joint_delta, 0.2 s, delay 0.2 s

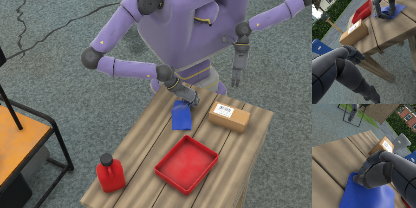R joints 15 67 -42 130 40 -47 19, 365 -244 816, 1 1 -100, 78 63 2, 3, tips 28 30 106, 26 49 105, 7 49 105. L joints 85 23 -114 124 26 -64 83, 359 7 837, -1 0 -100, -77 64 1, 83, tips 17 11 104, 26 -92 107, 7 -92 107. Torso joints 329. Camera 1289 -881 2112, -58 30 -75, 52 85 -6

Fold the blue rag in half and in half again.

R500503500503500496502497t499503499i500493497m500493497 L500502500501498503499500
